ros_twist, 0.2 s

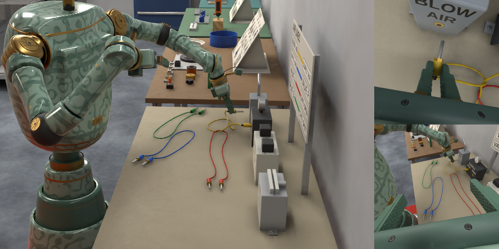R 430 -127 390, -14 90 -40, 97 21 13, 110. L 465 477 53, 35 15 -92, 38 -92 0, 14. Base. Camera 1245 -1532 851, -41 83 -37, 90 44 0

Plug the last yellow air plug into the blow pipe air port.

right_twist: {linear: {x: 0.000, y: 0.000, z: 0.000}, angular: {x: 0.00, y: 0.00, z: 0.00}}
right_gripper: {position: 0.110}
left_twist: {linear: {x: 0.000, y: 0.000, z: 0.000}, angular: {x: 0.00, y: 0.00, z: 0.00}}
left_gripper: {position: 0.000}
cmd_vel: {linear: {x: 0.000, y: 0.000}, angular: {z: 0.00}}
